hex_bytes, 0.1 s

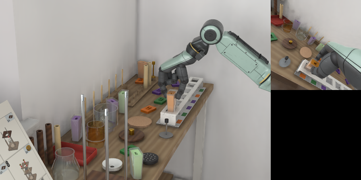R 134 571 1475, 1 100 0, -93 1 38, 11, tips 19 34 148, 21 75 150, 8 54 76, -13 51 67. Base. Camera 681, 0 35 94, 100 -1 0

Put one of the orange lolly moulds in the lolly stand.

80180481F800800800FFF800800800800800800800800800800800800800800800
